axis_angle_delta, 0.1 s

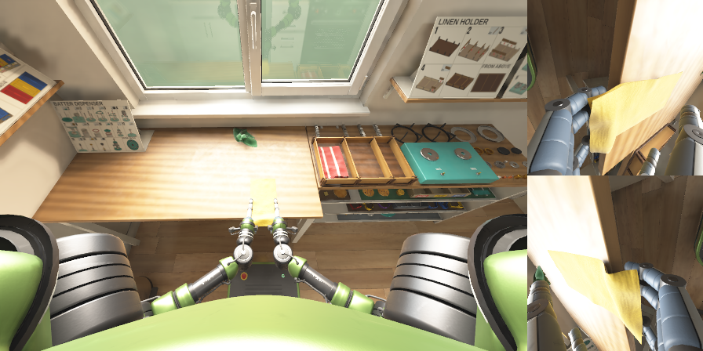R 376 -51 790, 58 12 -80, -81 7 -58, 102, tips 0 -97 132, 12 21 146, -12 21 146. L 374 52 793, 58 -13 -80, 81 7 58, 101, tips 0 97 133, 12 -21 147, -12 -21 146. Base. Head 0 58. Camera 100 0 1645, 53 0 -85, 0 -100 0

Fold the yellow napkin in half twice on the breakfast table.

right position: 0.1 0.0 1.3; rotation: -0.01 0.99 -0.16 0.5; gripper: 10.2; thumb: 0.0 0.0 0.0; index: 0.0 0.0 0.0; middle: 0.0 0.0 0.0
left position: 0.0 0.0 1.2; rotation: 0.01 0.99 0.11 0.4; gripper: 10.1; thumb: 0.0 0.0 0.0; index: 0.0 0.0 0.0; middle: 0.0 0.0 0.0
